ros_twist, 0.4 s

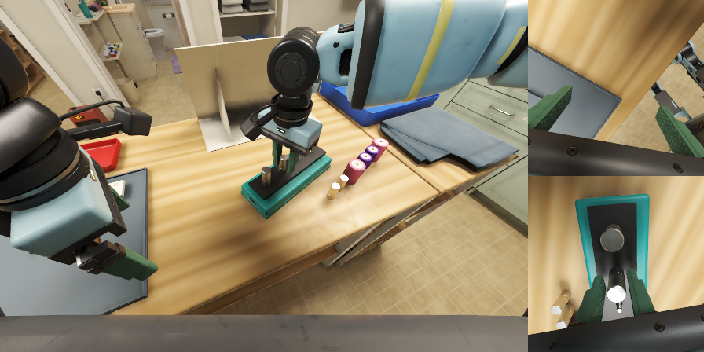R 496 -47 85, 0 -1 -100, 64 77 -1, 29. L 307 184 146, 0 0 -100, -75 -66 0, 110. Base. Head 0 51. Camera 215 0 384, 63 0 -77, 0 -100 0

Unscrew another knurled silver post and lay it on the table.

right_twist: {linear: {x: 0.001, y: 0.001, z: -0.001}, angular: {x: 0.00, y: 0.01, z: -1.07}}
right_gripper: {position: 0.029}
left_twist: {linear: {x: 0.000, y: 0.000, z: 0.000}, angular: {x: 0.00, y: 0.00, z: 0.00}}
left_gripper: {position: 0.110}
cmd_vel: {linear: {x: 0.000, y: 0.000}, angular: {z: 0.000}}
head: {pan: 0.00, tilt: 0.00}
